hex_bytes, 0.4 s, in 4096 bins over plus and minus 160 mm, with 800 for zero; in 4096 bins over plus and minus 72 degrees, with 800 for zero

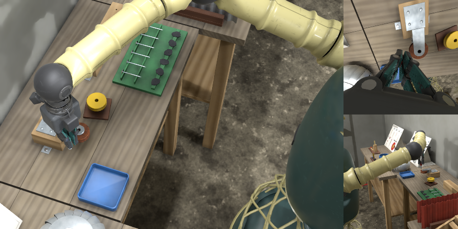R -223 1149 702, 1 100 0, 72 -1 70, 5. Camera 1277, 3 83 56, 100 -4 0

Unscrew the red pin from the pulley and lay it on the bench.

7886D6A98803803575FFF
